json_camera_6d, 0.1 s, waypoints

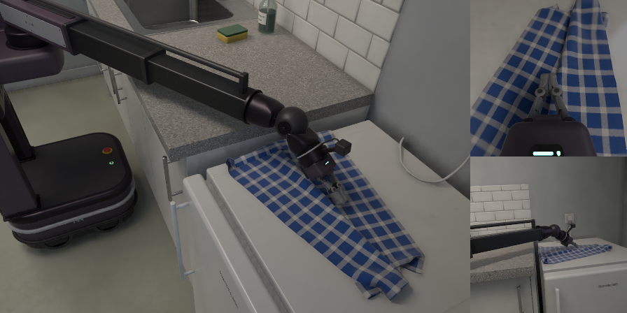R 229 91 796, 55 84 -2, -71 45 -54, 0. Camera 1473, 3 -75 -66
{"arm": {"position": [0.229, 0.091, 0.796], "rotation": [0.439, -0.308, -0.844, -0.713, 0.451, -0.536], "gripper": 0.000}}

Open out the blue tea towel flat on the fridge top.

{"arm": {"position": [0.229, 0.109, 0.812], "rotation": [0.431, -0.320, -0.844, -0.713, 0.452, -0.536], "gripper": 0.000}}
